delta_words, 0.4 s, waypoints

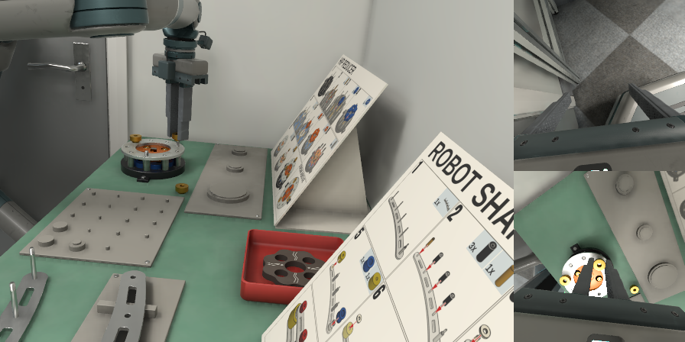R -152 289 988, 0 100 0, 76 0 -66, 25. L -389 920 1063, 44 89 -12, -25 -1 -97, 128. Camera 1218, 3 35 94, 100 -8 0

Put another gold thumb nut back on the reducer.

R down 8 away 1 close 25 L right 0 tipaway 0
